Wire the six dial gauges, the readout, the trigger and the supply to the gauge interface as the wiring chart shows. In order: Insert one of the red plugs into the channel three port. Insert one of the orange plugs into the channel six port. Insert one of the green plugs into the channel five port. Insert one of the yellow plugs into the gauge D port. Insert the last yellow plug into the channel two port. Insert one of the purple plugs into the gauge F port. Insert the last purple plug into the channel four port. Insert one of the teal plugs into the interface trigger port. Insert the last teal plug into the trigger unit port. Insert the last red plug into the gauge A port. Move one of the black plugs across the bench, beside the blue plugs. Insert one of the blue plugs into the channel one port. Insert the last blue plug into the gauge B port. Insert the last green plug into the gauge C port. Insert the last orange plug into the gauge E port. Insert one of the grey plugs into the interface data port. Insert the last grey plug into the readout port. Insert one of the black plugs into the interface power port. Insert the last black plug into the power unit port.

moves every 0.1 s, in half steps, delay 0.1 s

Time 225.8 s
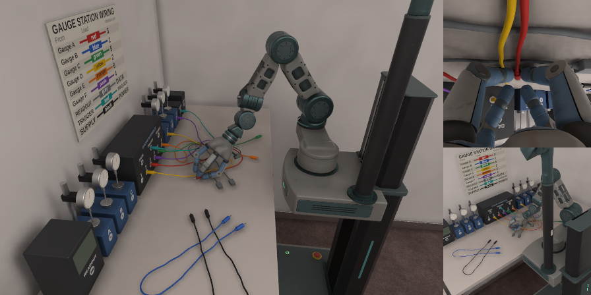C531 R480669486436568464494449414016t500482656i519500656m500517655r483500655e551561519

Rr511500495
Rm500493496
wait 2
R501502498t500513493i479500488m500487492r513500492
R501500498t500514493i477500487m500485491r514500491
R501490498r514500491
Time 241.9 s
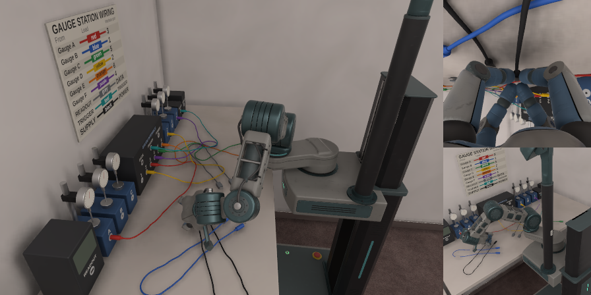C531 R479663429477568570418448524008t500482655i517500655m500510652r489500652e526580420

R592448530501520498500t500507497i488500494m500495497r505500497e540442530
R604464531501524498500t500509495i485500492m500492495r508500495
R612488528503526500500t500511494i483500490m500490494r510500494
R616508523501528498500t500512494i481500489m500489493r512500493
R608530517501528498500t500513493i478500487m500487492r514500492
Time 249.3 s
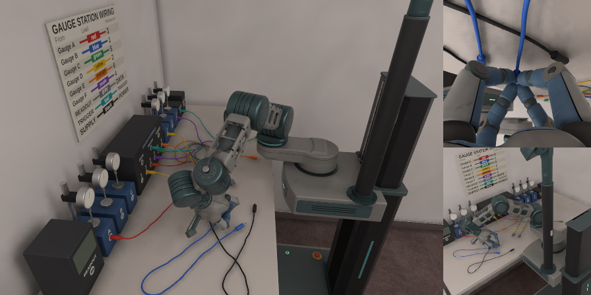C531 R502662430535575556468453583008t500483654i514500653m500510652r491500652e518579437

R501476540511440496500e545436436
R502478548515432497500
R495482553514428499500
R485484553510426500500
R474488551507426501500
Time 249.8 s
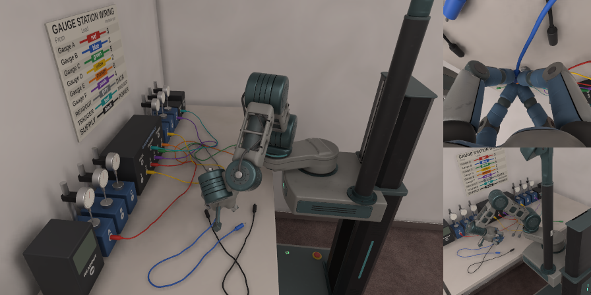C531 R499657443497569573427449546008t500483654i513500653m500510652r491500652e531566431

R466490550504426501500
R462492549502426501500
R462492549502428501500
R458494548502428501500e527472595
R448498548500428500500e517480608
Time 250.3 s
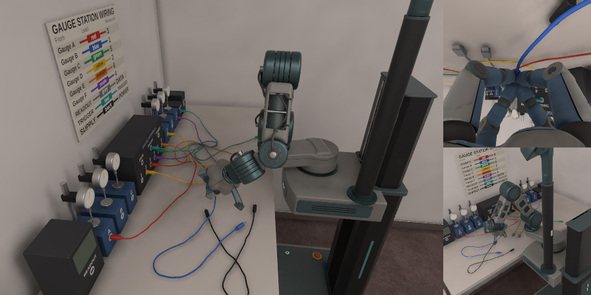C531 R489655454456567560415448496008t500483654i513500653m500510652r491500652e538558444

R432502548500428500500
R414508541498428499500
R400512529498432496500
R390510526496442492500
R388506519493456486500e472514609
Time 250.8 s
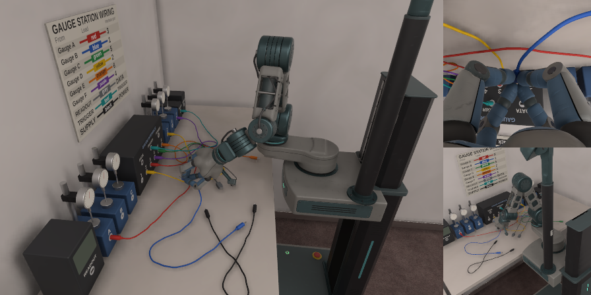C531 R467657463431569522432450446007t500484654i513500653m500510652r491500652e538554469

R389502512494470482500e469522591
R400500511494480482500e458518551
R417506504495488488500e457514524
R445508501498496493500e468514507
R471504507
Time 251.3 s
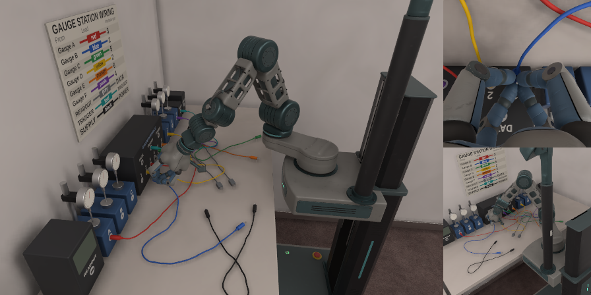C531 R442659465438579506438456435007t500484654i513500653m500510652r491500652e526558485

R485502503
Rt500506497i490500495m500494497r506500497
Rt500501500i497500499m500501501r499500501
hold
hold
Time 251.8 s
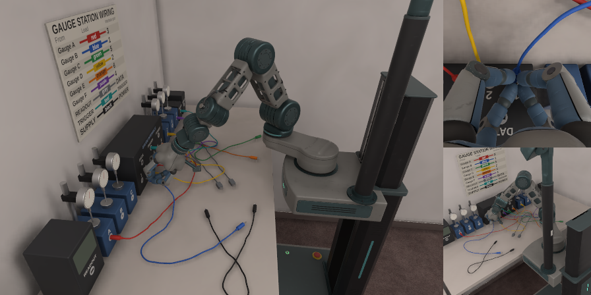C531 R440660465439579506438456435010t500483655i513500654m500512653r489500653e525559485

R504504495497498495500t500502499m500498499r501500499
R510510490496498489500
R516516487496498483500
R518522484495498481500
R516530487496498486500
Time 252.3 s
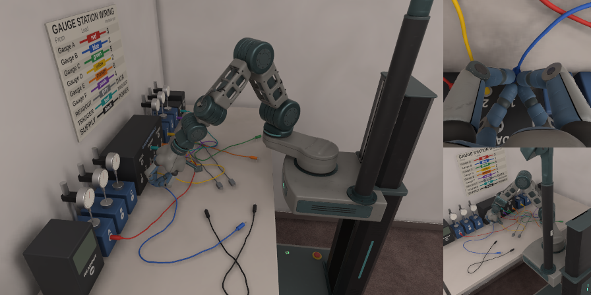C531 R443663463447585503434461436010t500483655i513500654m500512653r489500653e523559486

R515536489498498493500
R509530492
R505516497
R502506501
Rt500503499i496500498m500497498r503500499
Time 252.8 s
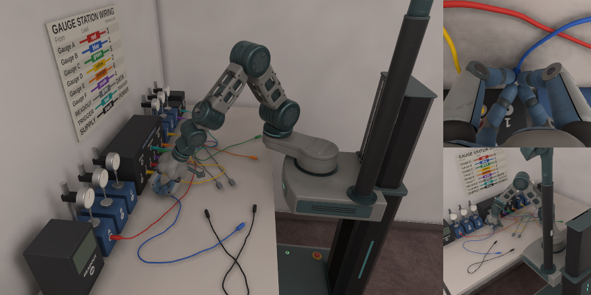C531 R445669461450586501434462435010t500483655i512500653m500512653r489500653e521561484

Rt500505497i494500496m500494496r505500497
Rt500506497i491500495m500492495r508500496
Rt500507496i490500494m500491495r508500495
Rt500503498i496500497m500497498r502500498
Rt500496501i506500502m500507503r491500503
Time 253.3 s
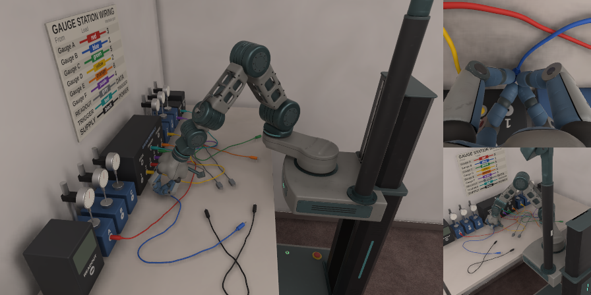C531 R445669461450586501434462435009t500483655i512500653m500511652r490500652e521561484

Rt500492503i514500504m500514505r484500505
Rt500490503i515500505m500514504r485500505
Rt500492503i514500504m500510503
Ri506500502
Rt500494502i503500501
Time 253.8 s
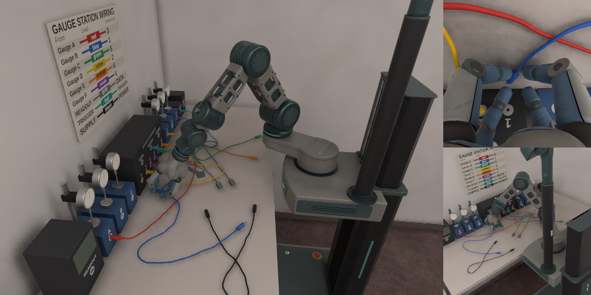C531 R445669461450586501434462435030t500476657i526500657m500525657r474500657e521561484

hold
R499496502t500494502
R502488501500502503500i502500501
R504482501503512518500i501500500
R507480498509522533500t500501500i499500500
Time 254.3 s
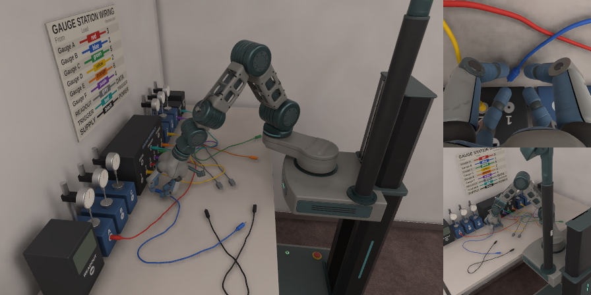C531 R445667462446584504433460438036t500470659i527500658m500526658r474500657e523560483

R508482496511524540500t500503499i499500500
R505486497512522539500
R504490498508514525500t500502499
hold
R500500503500502503500
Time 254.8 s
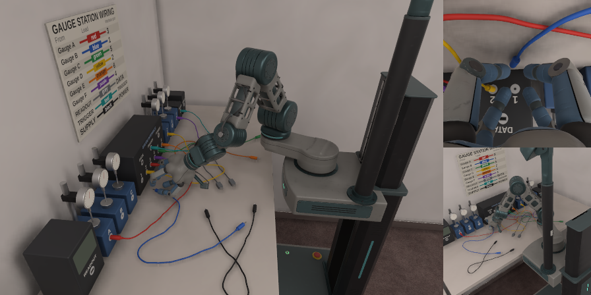C531 R446663461429567519436448444034t500473658i526500658m500526658r474500657e525563471

hold
hold
hold
hold
R498500499501510498500t500502499i496500499m500496499r503500499
R496504499500520497500t500508497i488500495m500488495r512500495
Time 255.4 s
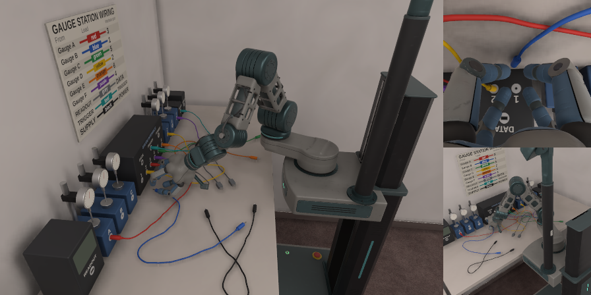C531 R446663462428567519436447444033t500473657i526500658m500526658r474500657e525563470

R493510499498528496500t500503499i495500498m500495498r505500498
R493516502499532494500t500508497i488500495m500488495r512500495
R496524502500522497500t500499501i501500501m500501501r499500501
R498528499t500505498i492500497m500492497r507500497
R500520500500502500500t500495503i508500504m500508504r492500504
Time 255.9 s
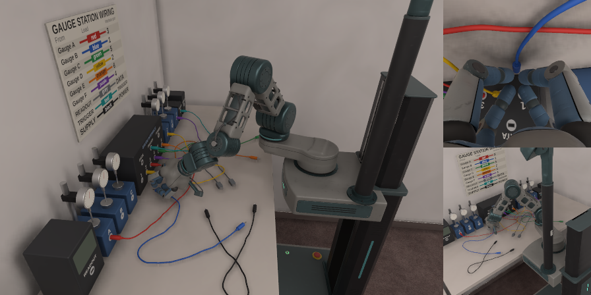C531 R445668462436569534424449460016t500480655i516500654m500516654r484500654e520568461

R500512500t500496502
R500508503t500494503i511500505
Ri509500503
Rt500494503i508500503
Ri509500503m500501500
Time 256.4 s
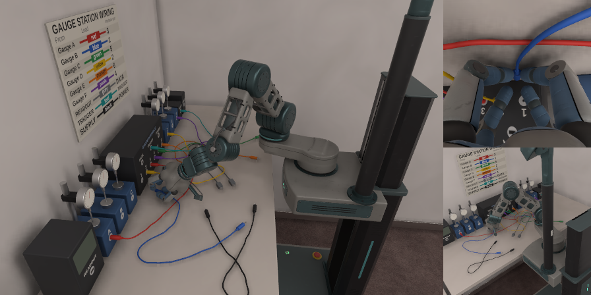C531 R445669462436569534423449461024t500480656i520500656m500523657r477500657e519569461

Rt500495502i506500502m500494500r505500500
Rt500498501i501500500m500497499r503500499
Rt500503499i493500497m500491496r509500496
Rt500507497i487500494m500487493r513500493
Rt500508496i485500493m500486492r514500492
Rt500508497
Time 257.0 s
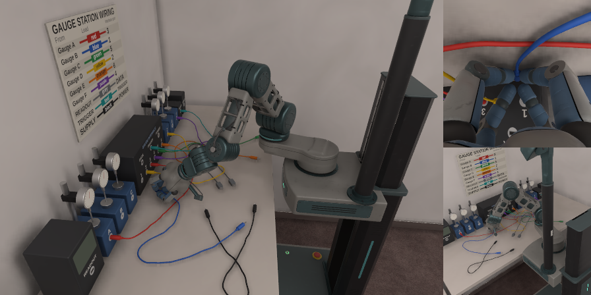C531 R445670462437569534423449461011t500482655i518500655m500512653r487500653e519569461

Ri486500494m500494497r506500497
Rt500507497
hold
Rt500509495i484500491m500491495r508500495
R499502502t500512493i479500488m500487492r513500492
R499498502
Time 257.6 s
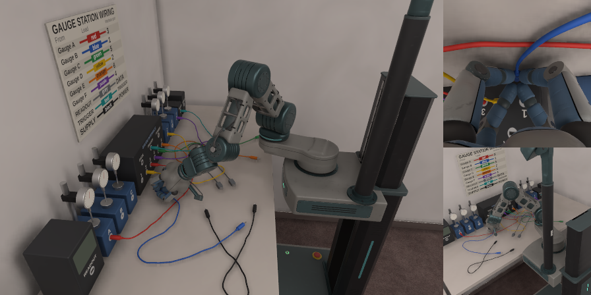C531 R445670462437569534423449461007t500483655i517500655m500509652r489500652e519569461

R499486502t500512494i479500488
R499472502500498500500t500510495i482500490m500491494r510500495
R503462503498488499500t500505498i490500495m500498499r502500499
R505458507500476497500t500503499i493500497m500501501r499500501
R501462514500462497500t500504499i492500496m500499500r501500500
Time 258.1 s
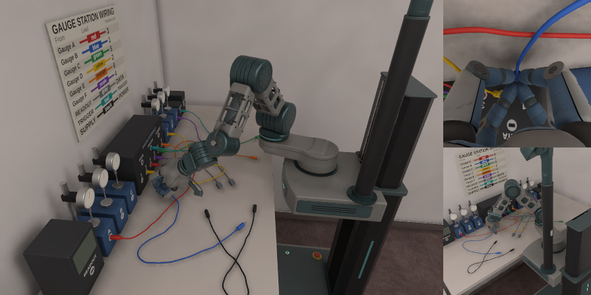C531 R445665462436570532425449458008t500482655i517500655m500509652r490500652e522565465

R496472517498454496500t500507497i488500494m500495498r505500498
R486486514498460496500t500509495i486500492m500492495r508500495
R475496511498474499500t500510495i483500491m500490494r510500494
R475504505500488500500t500512494i481500489m500489493r512500493
R482506503t500510495i483500491m500491495r509500495
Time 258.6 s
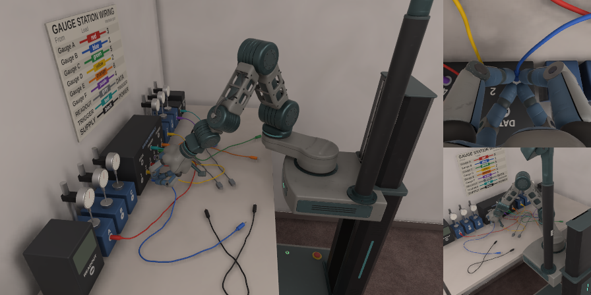C531 R442659465431572509440451436008t500482655i517500655m500509652r490500652e526558481

Rt500504498i491500496m500499499r501500499
R497502500t500503499i493500497m500501500r499500500
R500500500
hold
R500500500500498500500
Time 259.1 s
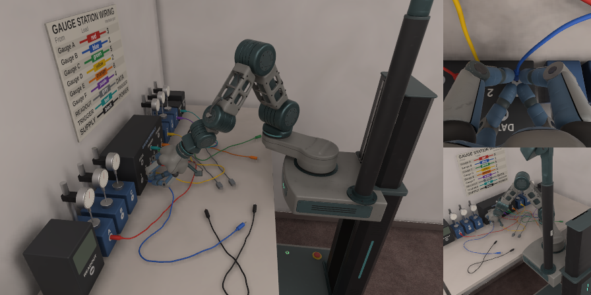C531 R440660466431572509441451435011t500481656i517500656m500511653r488500653e525559482

R499500502500496503500
R495500503499492507500
R493500502499492507500
R493500502
R492500501500498503500
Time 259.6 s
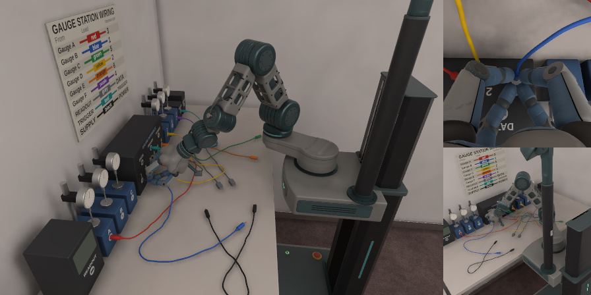C531 R439659466428569505446449433011t500481656i517500656m500511653r488500653e525560483

R490500502
R490500502
R490500502t500506498i492500496m500498499r503500499
hold
R494500501t500507497i489500495m500495498r505500498
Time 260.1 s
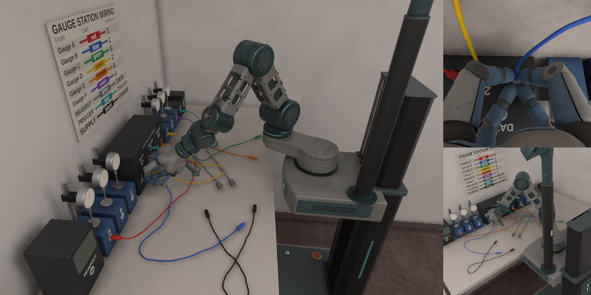C531 R437660466427568505447448432011t500481656i517500656m500511653r488500653e523560483

Rt500509495i487500493m500492496r507500496
Rt500511495i484500492m500490495r509500495
Rt500515492i479500487m500485491r515500491
R494500501t500518490i473500483m500480487r520500487
R492500501i475500483m500480486r521500486
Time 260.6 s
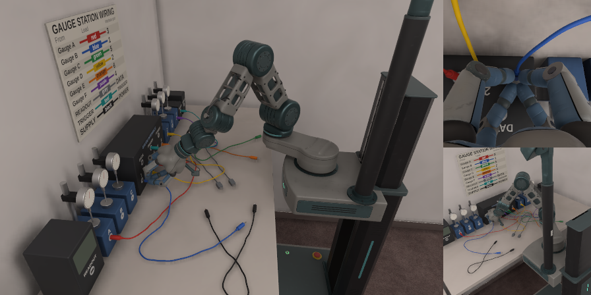C531 R436660466427568504447448432005t500484655i514500654m500509652r490500652e523560483

R487500503t500517490
R482500503
R479500503
R479498503
R479500503
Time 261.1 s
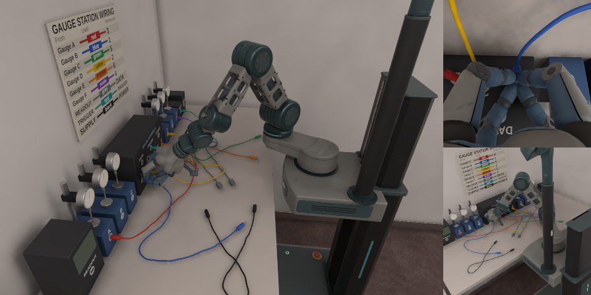C531 R435660466428569504447449432005t500484655i514500654m500508652r491500652e522561483

R481500505
hold
hold
hold
R493498502
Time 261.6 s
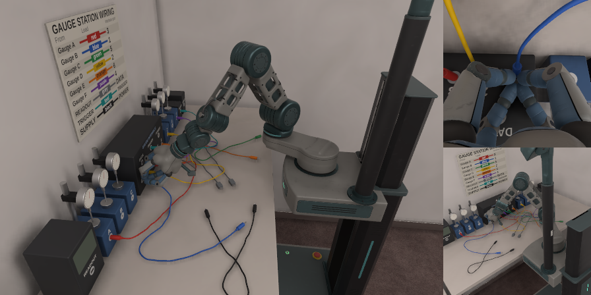C531 R433660466428569504447449432005t500484655i514500654m500508652r491500652e521561483

R496498502499500502500
R499498502501500506500
R502496501501500511500
R503496500502500517500
R503498500501500521500e504514485
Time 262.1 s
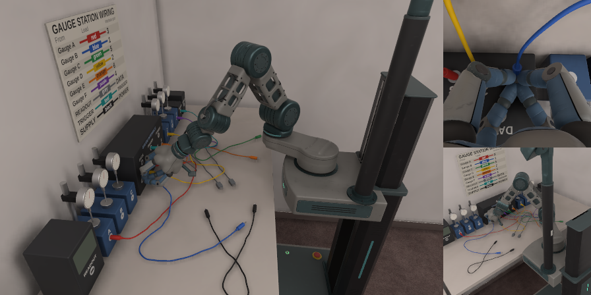C531 R434660466424565504450446432005t500484655i514500654m500508652r491500652e522562481

R502498501501500521500t500515492i477500485m500483489r517500489
R502496501502500517500t500516491i476500484m500482488r518500488
R500498500502500510500t500517490i474500482m500480486r520500486
Ri474500483
hold
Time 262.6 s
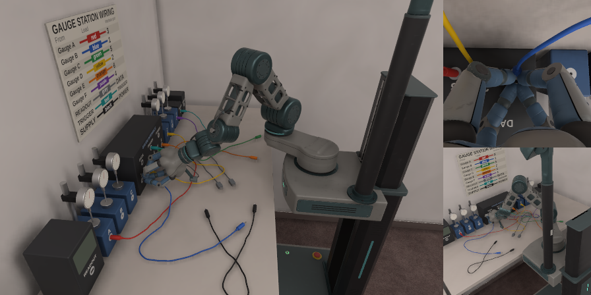C531 R434659466416555505458441432005t500484655i514500654m500508652r491500652e522565478

hold
R497496500
R494496501
R492496501
R494502501t500512493r521500486
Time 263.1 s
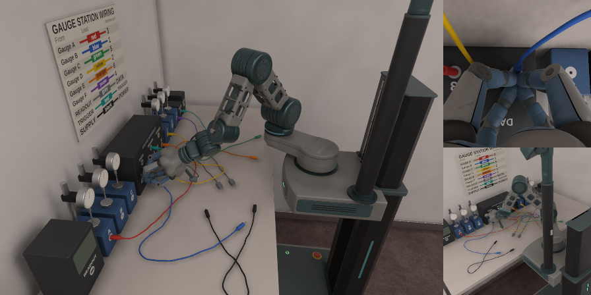C531 R434658466416554505458441432000t500489652i510500653m500508652r491500652e522565478

R494500501
Rt500495505i503500504m500506505r494500505
R497500500
Rt500497504m500504505r495500505
R495500503t500502501m500502503r498500503
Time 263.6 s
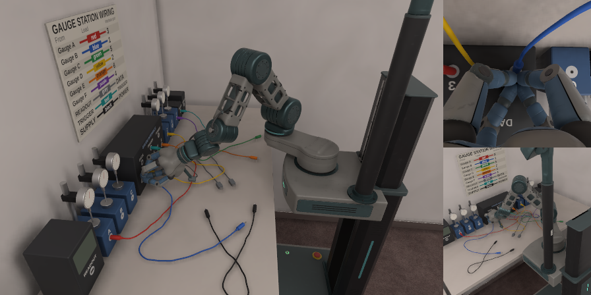C531 R433658466416554505458441431006t500485657i513500657m500510654r489500654e522565478

Rt500502499i497500498m500502501r497500501
R492500504t500511494i483500491m500488493r511500494
Rt500517489i472500482m500477485r522500486
Rt500518489i471500481m500476483r524500484
R500500500t500511494i481500488m500485490r515500491
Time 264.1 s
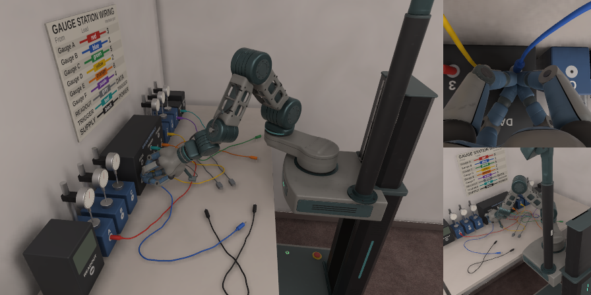C531 R433658466416554504458441431000t500490655i510500655m500509654r491500654e522565478

Rt500504498i490500495m500494496r505500497
Rt500498501i499500500m500503501r496500502
Ri499500499
R497500500i499500499r497500501
hold
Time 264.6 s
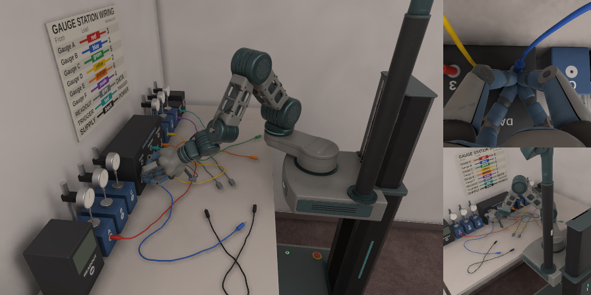C531 R433658466416554505458441431005t500487656i512500657m500511655r489500654e522565478

hold
hold
Rt500501500
Ri497500499
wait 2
Rt500502499
Rt500501500i498500499m500502501
R502496501t500496500i504500500m500507502r492500502
R506492499500502497500t500489501i512500501m500514503r486500503
R511490496499508489500t500487501i515500501m500516503r484500503
R514492496498512483500m500514502r486500503
R512494495498514483500t500495500i506500500m500510501r490500502
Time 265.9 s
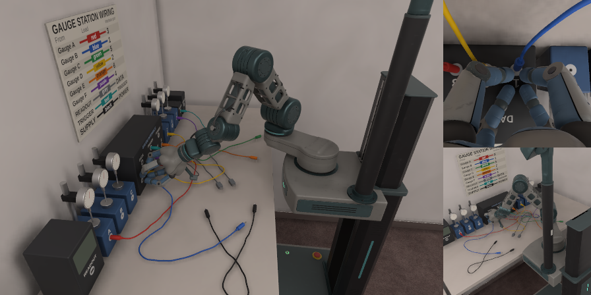C531 R435657466418557506454442433023t500478657i521500657m500521657r479500656e523563479

R510496498497512487500m500505500r495500501
Rm500499500r501500500
hold
R500500500501500498500
Rm500498500r502500500
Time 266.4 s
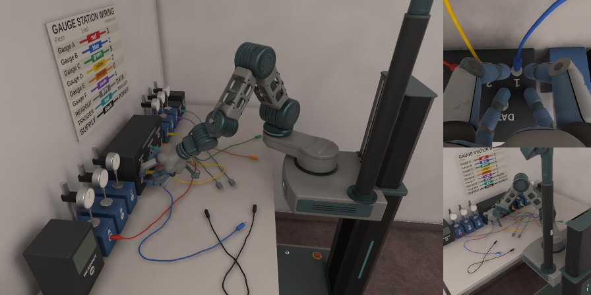C531 R437656466424564512444445437035t500473657i527500658m500528658r472500658e525561479

hold
hold
hold
R501500498
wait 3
R500506500500500503500t500501500i497500499m500497499r503500499
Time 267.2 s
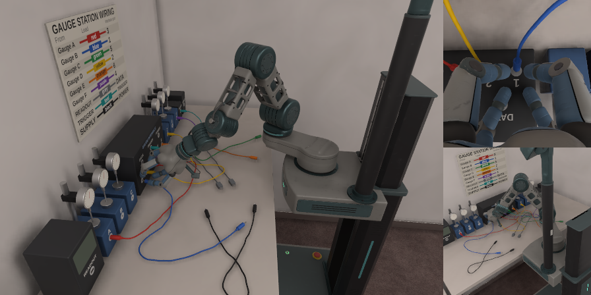C531 R437656465424564512444446437034t500473657i527500658m500527658r473500658e525561479

R500512500501500506500t500505498i492500497m500491497r509500497
R498518499t500502499i496500498m500496498r504500498
R498518499500500503500t500500501i501500501m500501501r499500501
R497514500500500503500m500504502r496500502
R499510502t500499501
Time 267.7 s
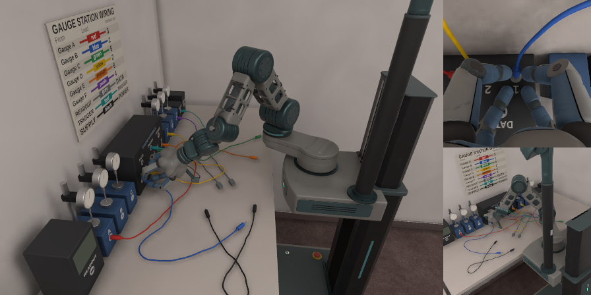C531 R437660465422562512446444437028t500475657i523500656m500523656r477500656e523563476

hold
R500502500
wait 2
Rt500506500i494500500m500494500r506500500
Rt500512500i488500500m500488500r512500500
Rt500508500i493500500m500493500r507500500
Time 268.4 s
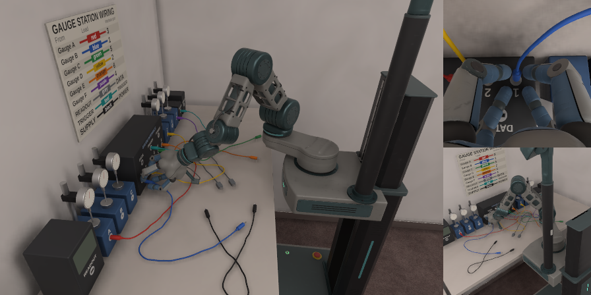C531 R437661465422562512446444437025t500478658i523500658m500522658r478500658e522564475

Rt500505498i492500497m500492497r508500497
Rt500503500i496500500m500496500r504500500
Rt500505498i493500497m500493497r507500497
Rt500509496i487500494m500487494r513500494
Rt500499500i501500500m500501500r499500500
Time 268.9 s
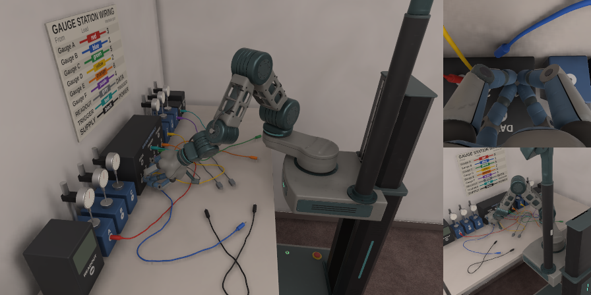C531 R437661465422562512446444437007t500487657i513500657m500513657r487500657e522564475

Rt500501500i498500499m500498499r502500499
hold
Rt500504498i494500497m500494497r506500497
Rt500501499i498500499m500497499r503500499
Rr502500499
Rt500501500
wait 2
R506500502500516500500t500500499i499500499m500499499r501500499
R513502506500534500500t500495500i504500500m500504500r496500500
R519502505500550500500t500490501i510500501m500510501r490500501
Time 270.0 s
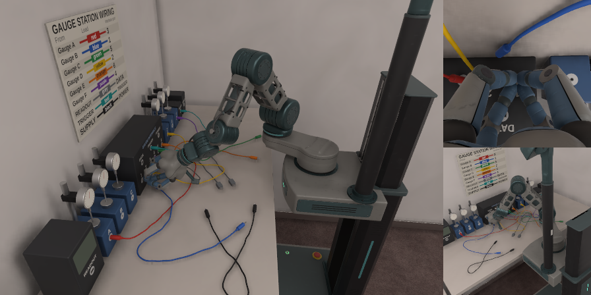C531 R438661466423562518441444441005t500487656i512500656m500512656r488500656e522565471

R521502509498562499500t500490501i511500501m500511501r489500501
R518504510498560499500i508500501
R514506509500552500500i504500501
R505508507501532498500
R495508503
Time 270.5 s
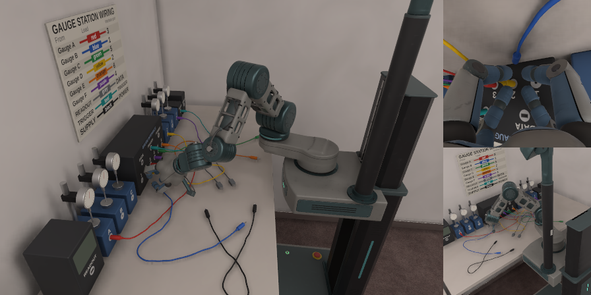C531 R442662469439563548421444473027t500477657i523500657m500523657r477500657e518570459

R495504503500502500500
hold
hold
hold
R497502500
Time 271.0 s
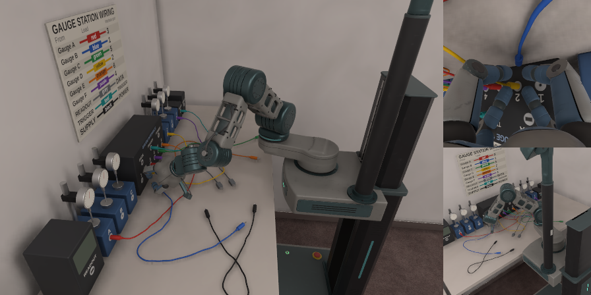C531 R442663469442563552420445477028t500477657i523500658m500524657r477500657e516572457

R494504501500502500500
R494510501
R494516501
R497524500
R497528500
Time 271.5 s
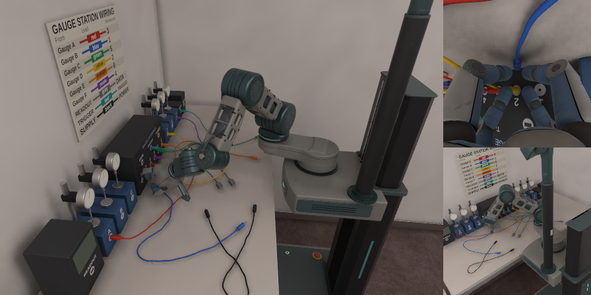C531 R440666470443563552420445478028t500477657i523500658m500524657r477500657e515574456

R498522499
R500514500
Rt500498501i502500501
Ri503500501
Rt500496502i504500501
Rt500495502i505500501
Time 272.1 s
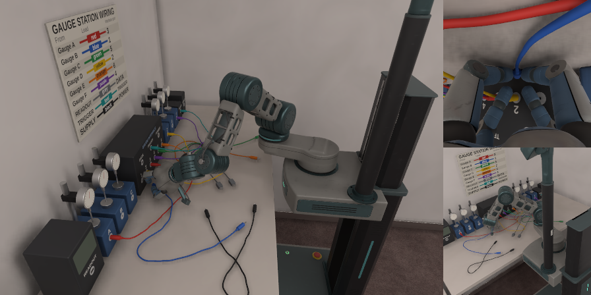C531 R440669469442563552420444478025t500479656i521500656m500524657r477500657e513576455

Rt500496502i504500502m500494500r505500501
Rt500498501i500500501m500497499r503500499
Rt500503499i493500498m500491496r509500496
Rt500508497i486500494m500487493r513500493
Rt500509496i485500492m500486492r514500492
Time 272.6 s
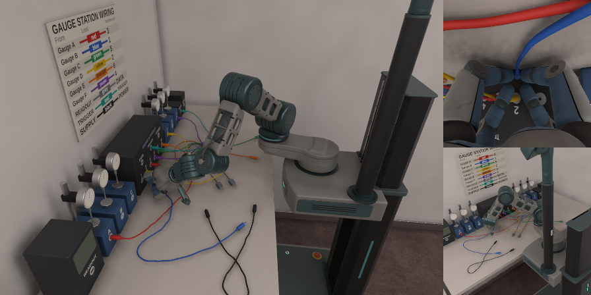C531 R440669469442563552420445478017t500481655i519500656m500517655r483500655e513576455

Ri486500493m500489495r510500495
Rm500494497
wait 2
R500502500t500512494i480500489m500489493r511500493
R500498500t500513494i479500488m500487492r513500492
R500488500
R500476500500498500500t500510495i482500490m500491495r509500495
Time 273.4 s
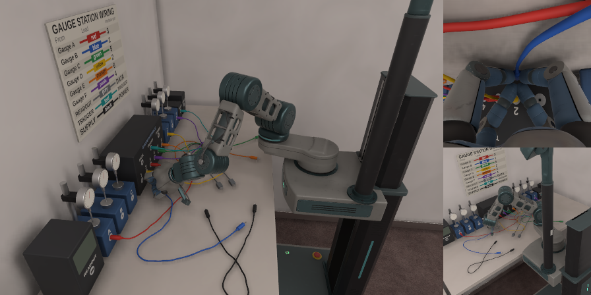C531 R440669469442563552420445478007t500483655i517500655m500509651r490500651e513576455

R504466498500488500500t500505498i490500495m500498499r502500499
R508462496500476500500t500503499i493500497m500501501r499500501
R514464493498458499500
R518472491500444497500t500505497i491500495m500498499r502500499
R515480492500438497500t500507497i488500494m500495497r505500497
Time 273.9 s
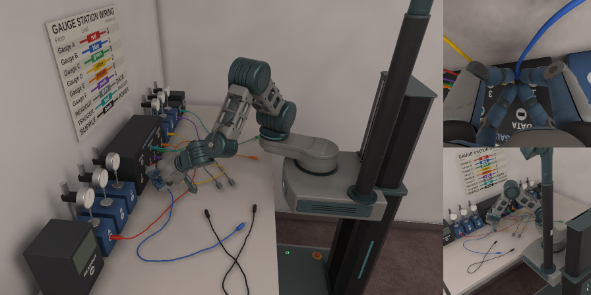C531 R442660467430564533429446456010t500482656i518500656m500511653r488500653e522565467

R509486492500442497500t500509496i485500492m500492496r508500496
R494496495500458497500t500510495i483500490m500490494r510500494
R481504497498474499500t500511494i480500489m500489493r511500493
R476508501498486499500t500510495i483500491m500491495r509500495
R482506503t500511494i481500489m500490493r510500493
